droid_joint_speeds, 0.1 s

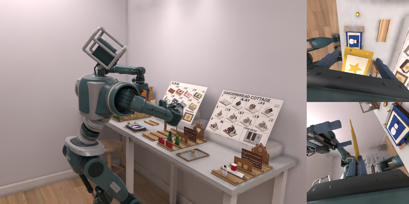R joints 66 16 -73 63 -26 85 -2, 428 63 188, -63 78 -1, 0 0 -100, 5. L joints 119 43 -106 108 -69 88 137, 424 175 224, 0 0 -100, 97 -25 0, 110. Torso joints 353. Base. Camera -619 -1310 574, 61 77 -20, 79 -61 3

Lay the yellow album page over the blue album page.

[0.01, -0.16, -0.01, -0.12, -0.01, -0.03, 0.00, 1.00, 0.00, 0.00, 0.00, 0.00, 0.00, 0.00, 0.00, 0.00, 0.000, 0.000, 0.000, 0.00]
